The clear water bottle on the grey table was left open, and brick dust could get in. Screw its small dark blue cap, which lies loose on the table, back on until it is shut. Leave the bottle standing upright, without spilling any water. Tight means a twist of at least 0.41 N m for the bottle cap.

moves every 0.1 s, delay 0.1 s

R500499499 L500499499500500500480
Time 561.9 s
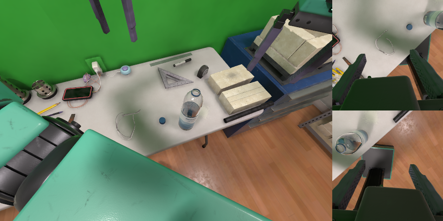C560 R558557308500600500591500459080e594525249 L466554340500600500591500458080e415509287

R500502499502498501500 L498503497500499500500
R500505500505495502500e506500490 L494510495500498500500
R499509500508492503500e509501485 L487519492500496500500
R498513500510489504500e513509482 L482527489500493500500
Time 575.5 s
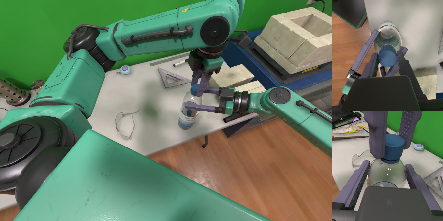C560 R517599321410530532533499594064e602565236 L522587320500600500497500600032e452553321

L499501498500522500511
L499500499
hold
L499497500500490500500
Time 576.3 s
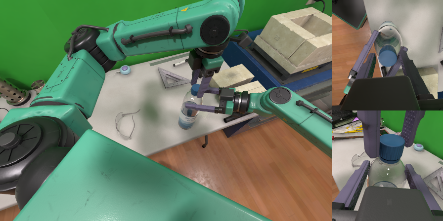C560 R517599321410530532533499594064e602565236 L522587320500600500448500585043e452553321

L499499499500453500500
L499499499500453500500
L499499499500452500500
L499499499500452500500
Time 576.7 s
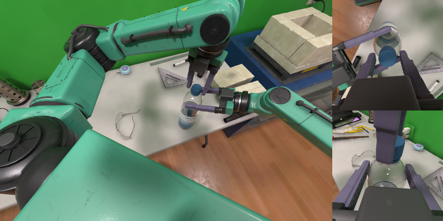C560 R517599321410530532533499594064e602565236 L522587319500600500408500538043e452552321

L499499499500453500500
L499499499500453500500
L500500499500453500500
L500500499500453500500
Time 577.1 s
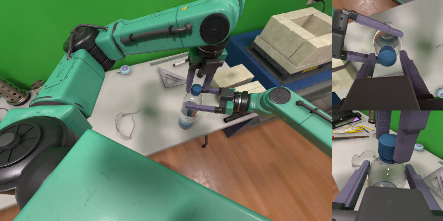C560 R517599321410530532533499594064e602565236 L522587319500600500405500469043e452552321

L499499499500453500500
L499499499500461500460
L499499499500480500460
L499499499500495500460
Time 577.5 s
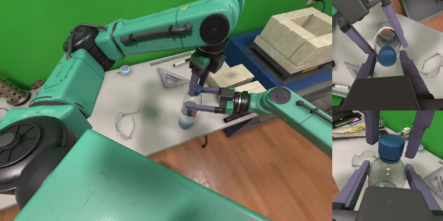C560 R517599321410530532533499594064e602565236 L522587319500600500434500425041e452552321

L499499499500500500460
hold
L499500499
L499501499
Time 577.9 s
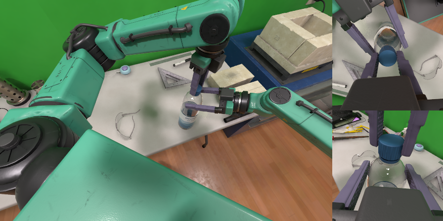C560 R517599321410530532533499594064e602565236 L522587319500600500434500425031e452552321

L499502499
hold
hold
L499501499
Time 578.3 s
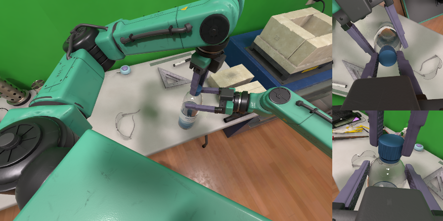C560 R517599321410530532533499594064e602565236 L522587319500600500434500425031e452552321

hold
hold
L499501499500514500500e498491500
L499501499500529500500e495479501
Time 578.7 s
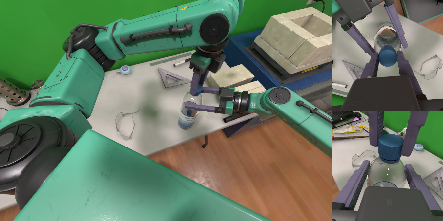C560 R517600321410530532533499594064e602566236 L522588319500600500424500435031e451552321

L499501499500540500500e492470499
L499501499500546500500e495479499
L499501499500548500500
L499501499500549500500
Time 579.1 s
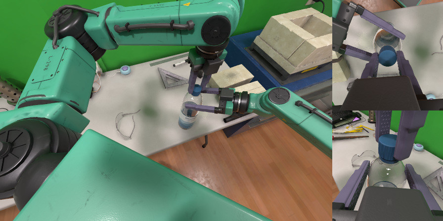C560 R517600321410531532533499594064e602566236 L522588319500600500400500497031e449543321

L499501499500549500500e500503500
L499501499500548500500
L500501499500548500500
L500500499500548499500
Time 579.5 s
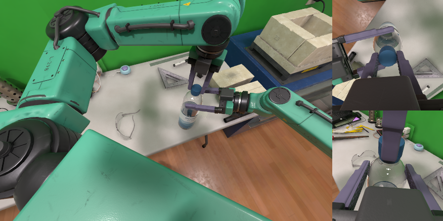C560 R517599321410530532533499594064e602566236 L522587320500600500418500557031e450544321

L500500499500543499500e499497500
L499500499500536499500e497490499
L499500498500528499500
L499500498500521500500
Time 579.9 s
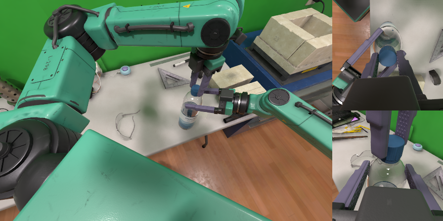C560 R518599321411530534535499594064e602565236 L522587320500600500461500592031e449542321

L500501499499512500500
hold
L499500498500503500500
L499500498
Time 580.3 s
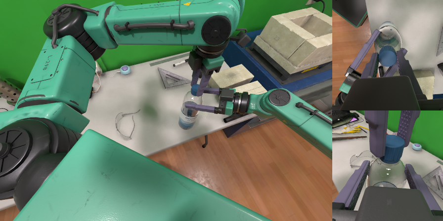C560 R518599321411530534535499594064e602565235 L522587320500600500466500594031e449542321

R498500498500497500516 L499500498500503500532
hold
hold
R499499499
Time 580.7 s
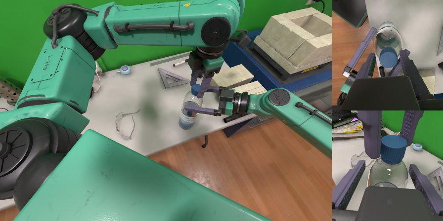C560 R517599321410530532534499594080e602566236 L522587319500600500468500595063e449542321

R501499498
R507499496 L499492499
R515499494 L498485499
R525498489 L496477498
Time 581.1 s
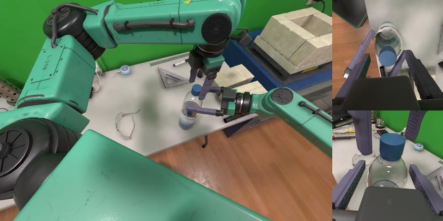C560 R521599320410530532533499594080e603566233 L522584319500600500469500595063e449541321

R534499485 L493473498e496482497
R538499485500500500500 L482474497e485480495
R537498487 L472477496e476487494
R527498490 L469484496e475494494
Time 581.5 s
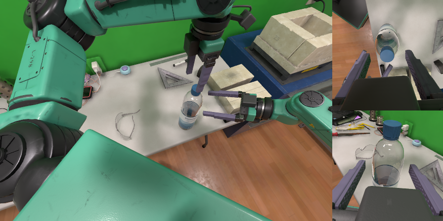C560 R538599314410530532533499594080e605564224 L513573319501600500469500595063e442535319

R518499493 L474490496
R509500496 L485495498
L495498499
hold
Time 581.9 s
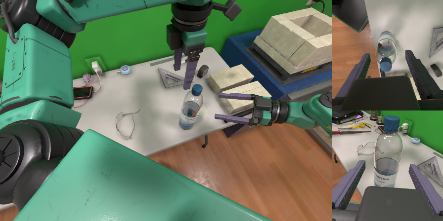C560 R542599313410530532533499594080e606563222 L508571318500600500469500595063e437534317

hold
hold
hold
hold
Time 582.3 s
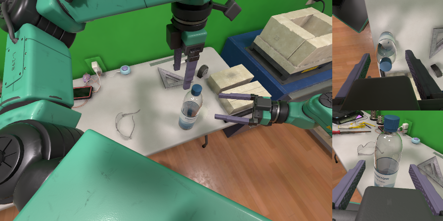C560 R542599313410530532533499594080e606563222 L508571318500600500469500595063e437534317

hold
hold
hold
hold
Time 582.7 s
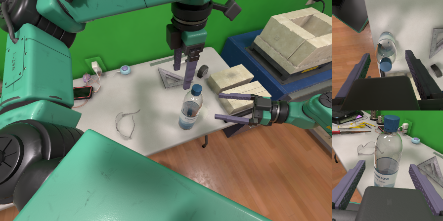C560 R542599313410530532533499594080e605563222 L508571318500600500469500595063e437534317

hold
hold
hold
hold
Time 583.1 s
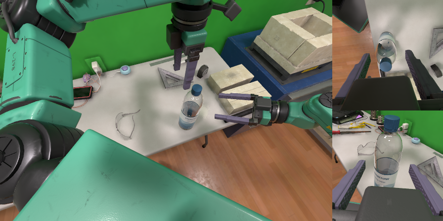C560 R542599313410530532533499594080e606563222 L508571318500600500469500595063e437534317

hold
hold
hold
hold
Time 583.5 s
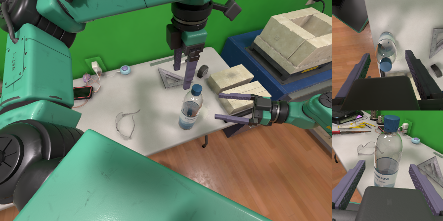C560 R542599313410530532533499594080e606563222 L508571318500600500469500595063e437534317

done
